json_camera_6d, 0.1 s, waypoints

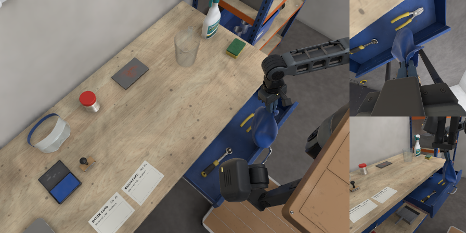R 391 -34 1005, 25 58 78, 84 -52 12, 8. Camera 1179, 1 -40 -91
{"arm": {"position": [0.391, -0.034, 1.005], "rotation": [-0.474, -0.625, 0.620, 0.844, -0.523, 0.117], "gripper": 0.008}}

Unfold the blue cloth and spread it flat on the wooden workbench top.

{"arm": {"position": [0.324, -0.018, 0.972], "rotation": [-0.195, -0.668, 0.718, 0.916, -0.386, -0.111], "gripper": 0.005}}
